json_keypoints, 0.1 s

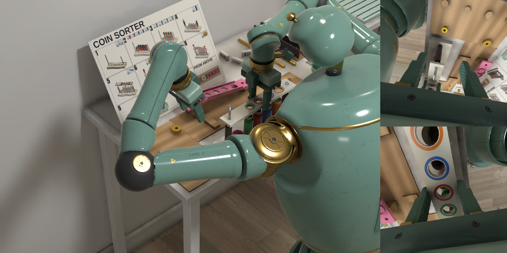R 370 3 129, 1 -2 -100, -100 0 -1, 43. L 373 249 218, 0 -34 -94, 100 0 0, 55. Base. Camera -605 1068 1241, 59 -49 -64, -64 -77 0
{"right": {"points": [369.3, 5.1, 249.1, 401.8, 2.9, 129.4, 338.4, 2.8, 128.9]}, "left": {"points": [373.6, 290.1, 330.7, 410.8, 248.8, 217.9, 335.5, 248.8, 218.2]}, "base": [0.0, 0.0, 0.000]}

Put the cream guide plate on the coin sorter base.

{"right": {"points": [369.9, 3.8, 242.7, 399.4, 2.9, 122.9, 341.8, 2.8, 122.6]}, "left": {"points": [373.9, 289.7, 330.7, 411.0, 248.4, 217.8, 335.8, 248.4, 218.1]}, "base": [0.0, 0.1, 0.000]}
